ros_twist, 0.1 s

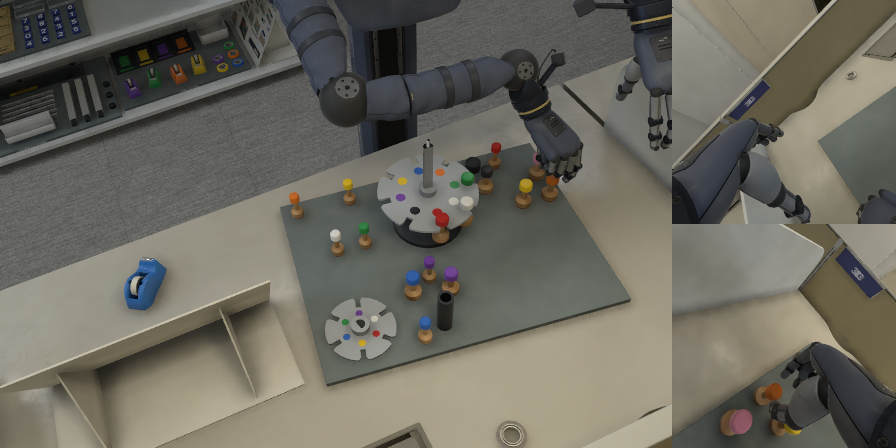R 459 194 89, 0 0 -100, 87 50 0, 21, tips 15 22 124, 15 72 126, 6 43 74, -10 40 66, -21 39 59. L 570 250 302, 0 0 -100, -100 0 0, 96, tips 15 12 123, 21 -106 124, 4 -106 125, -13 -107 122, -28 -104 102. Camera 1249 -313 1045, -63 6 -77, 21 97 -10

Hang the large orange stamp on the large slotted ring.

right_twist: {linear: {x: -0.007, y: 0.001, z: -0.035}, angular: {x: 0.00, y: 0.00, z: 0.00}}
right_gripper: {position: 0.021}
right_thumb: {thumb_x: 0.000, thumb_y: 0.000, thumb_z: 0.000}
right_index: {index_x: 0.000, index_y: 0.000, index_z: 0.000}
right_middle: {middle_x: 0.000, middle_y: 0.000, middle_z: 0.000}
right_ring: {ring_x: 0.000, ring_y: 0.000, ring_z: 0.000}
right_little: {little_x: 0.000, little_y: 0.000, little_z: 0.000}
left_twist: {linear: {x: 0.000, y: 0.000, z: 0.000}, angular: {x: 0.00, y: 0.00, z: 0.00}}
left_gripper: {position: 0.096}
left_thumb: {thumb_x: 0.000, thumb_y: 0.000, thumb_z: 0.000}
left_index: {index_x: 0.000, index_y: 0.000, index_z: 0.000}
left_middle: {middle_x: 0.000, middle_y: 0.000, middle_z: 0.000}
left_ring: {ring_x: 0.000, ring_y: 0.000, ring_z: 0.000}
left_little: {little_x: 0.000, little_y: 0.000, little_z: 0.000}
